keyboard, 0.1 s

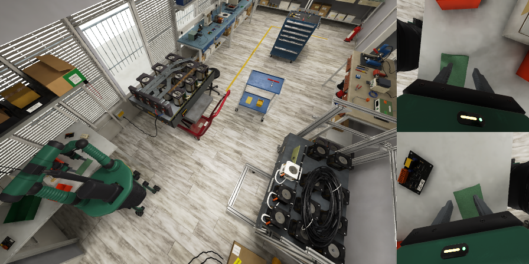R -1388 1497 474, 1 100 0, 89 -1 -45, 59. L -1455 1497 342, 1 100 0, -89 1 46, 58. Base. Camera 2426, -2 88 48, 100 2 0

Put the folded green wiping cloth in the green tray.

R> a2 f12 q1 L> d1 f12 s1 q1
